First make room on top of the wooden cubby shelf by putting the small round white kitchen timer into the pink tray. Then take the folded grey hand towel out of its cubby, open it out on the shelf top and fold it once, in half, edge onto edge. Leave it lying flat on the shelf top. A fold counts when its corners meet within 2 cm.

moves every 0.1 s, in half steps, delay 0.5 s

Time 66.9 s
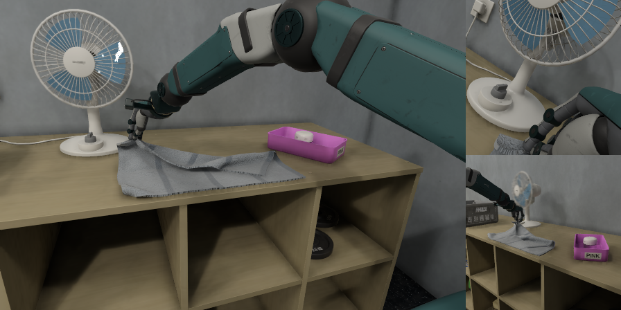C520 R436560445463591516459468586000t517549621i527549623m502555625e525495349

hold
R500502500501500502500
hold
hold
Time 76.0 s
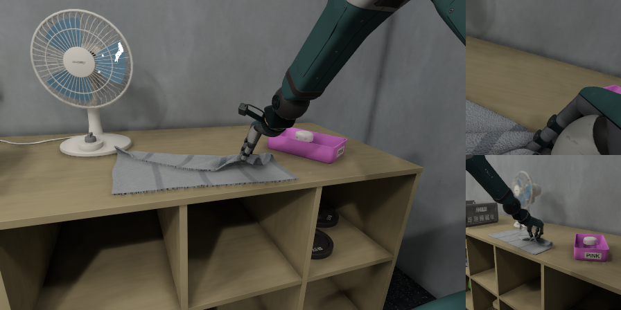C520 R512566442462592512509490599002t516534626i521552626m504550627e556465344

R501488515499496494500
R501476535500490487500
R503462556501484479500
R503458570503480474500
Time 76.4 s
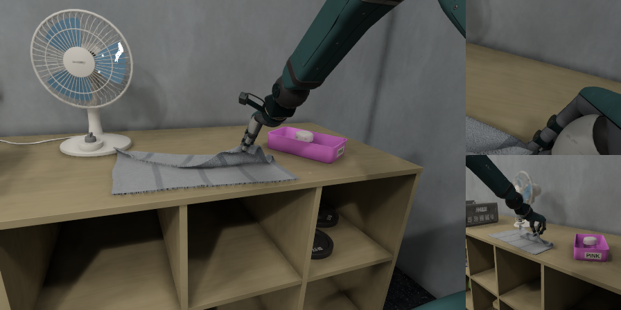C520 R512562445462592513509490599001t516536626i522552626m503552626e556464343

R503470579502476472500
R504496581501476470500
R504528578502476472500
R505550575502478477500
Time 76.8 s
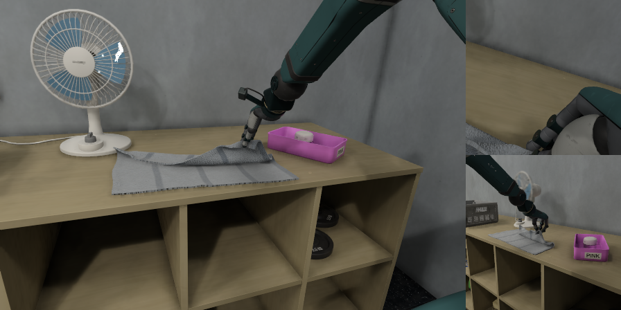C520 R513559449467594511504490599000t516536626i522552626m503552626e556465344

R504560572501480479500
R504558567501484484500
R504548554502492490500
R504536540
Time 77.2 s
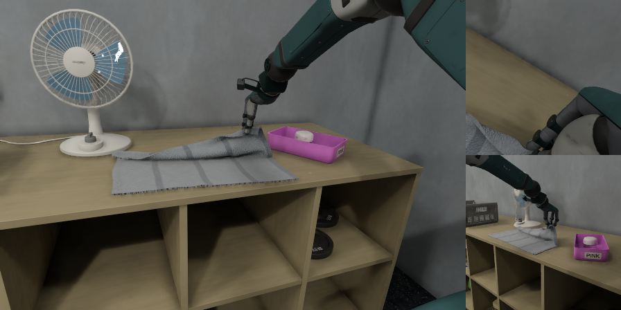C520 R514555465485599507485491598000t516536626i522552626m503552626e555474353

R502518523
hold
R501498502503500501500
R500500500
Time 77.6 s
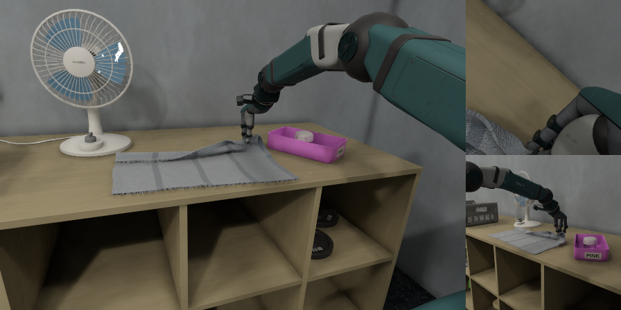C520 R515567479498600506472494596000t517536626i522552626m503551626e553496365

hold
hold
R496502502501496497500
R491504504502494495500t502530487i497482492m502492495
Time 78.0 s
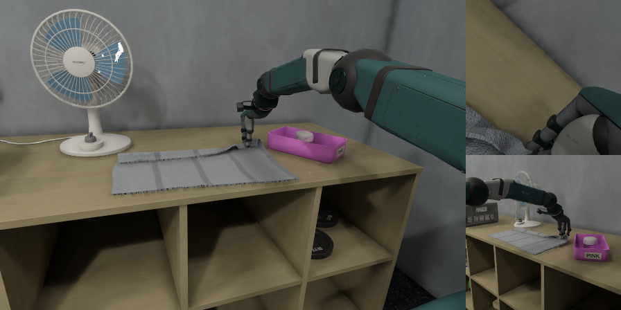C520 R516570483499600507471493596000t517536626i522552626m503551626e553509369

R490508512505494497500t500512495i499498499m501502498
R490506516507498501500t498503498i499502499m501504499
R490502520511500504500t498493499i499511500m500511500
R489498523513500505500t498497499i499508499m500506500
